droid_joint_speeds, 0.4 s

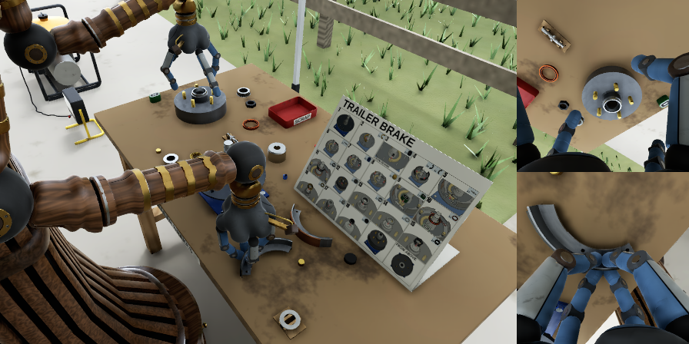R joints -19 -24 21 102 8 -80 -161, 343 -319 32, 0 0 -100, -94 34 0, 10, tips 0 -15 179, 12 -1 178, -1 15 179, -14 1 178. L joints 2 -1 -2 107 0 -106 1, 526 232 198, 0 0 -100, -100 1 0, 113, tips 0 66 179, 146 0 158, 0 -66 179, -144 0 159. Torso joints 675. Base. Camera 22 -794 797, 45 60 -66, 81 -59 0

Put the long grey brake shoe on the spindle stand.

[0.00, -0.01, 0.00, 0.02, 0.00, -0.01, 0.00, 1.00, 0.000, 0.018, -0.013, -0.019, 0.008, -0.015, 0.000, -0.025, -0.022, 0.025, -0.009, -0.021, 0.00, 0.00, 0.00, 0.00, 0.00, 0.00, 0.00, 0.42, 0.000, 0.000, 0.000, 0.000, 0.000, 0.000, 0.000, 0.000, 0.000, 0.000, 0.000, 0.000, 0.000, 0.000, 0.000, 0.000]
